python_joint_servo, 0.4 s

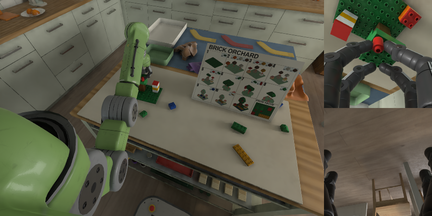R joints 75 -18 47 86 126 131 71, 157 -589 817, -6 -20 -98, 96 -27 0, 126, tips 18 -74 147, 18 74 147, -18 74 147, -18 -74 147. L joints 16 23 65 30 45 -133 -23, 629 377 998, 19 13 -97, -59 81 0, 12, tips 18 14 147, 18 -14 146, -18 -10 146, -18 10 146. Torso joints 673. Base. Head 24 52. Camera 101 30 1512, 56 25 -79, 40 -92 0
right.servo_j([1.315, -0.317, 0.816, 1.504, 2.199, 2.290, 1.233])
right.gripper.move(0.126)
right.move_thumb(0.018, -0.074, 0.147)
right.move_index(0.018, 0.074, 0.147)
right.move_middle(-0.018, 0.074, 0.147)
right.move_ring(-0.018, -0.074, 0.147)
left.servo_j([0.286, 0.402, 1.135, 0.516, 0.782, -2.321, -0.401])
left.gripper.move(0.012)
left.move_thumb(0.018, 0.014, 0.147)
left.move_index(0.018, -0.014, 0.146)
left.move_middle(-0.018, -0.010, 0.146)
left.move_ring(-0.018, 0.010, 0.146)
torso.move(0.673)
base.move(0.000, 0.000, 0.000)
head.move(0.411, 0.909)

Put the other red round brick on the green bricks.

left.servo_j([0.286, 0.402, 1.136, 0.516, 0.782, -2.322, -0.401])
left.gripper.move(0.020)
left.move_thumb(0.018, 0.018, 0.147)
left.move_index(0.018, -0.019, 0.147)
left.move_middle(-0.018, -0.013, 0.146)
left.move_ring(-0.018, 0.013, 0.146)
head.move(0.413, 0.909)
